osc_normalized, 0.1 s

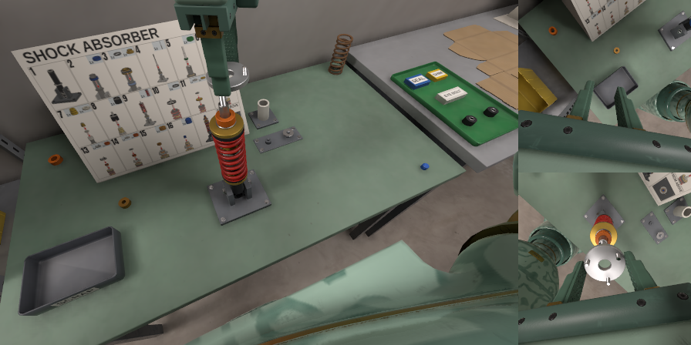R 433 -95 370, -1 -1 -100, 88 -48 -1, 57. L 480 342 364, 23 -26 -94, -75 -66 0, 32. Camera 161 -27 546, 50 -21 -84, -39 -92 0

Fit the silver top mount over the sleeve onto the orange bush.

[0.011, 0.019, -0.030, 0.001, -0.005, 0.007, 0.15, 0.000, 0.000, 0.000, 0.000, 0.000, 0.000, 0.42]
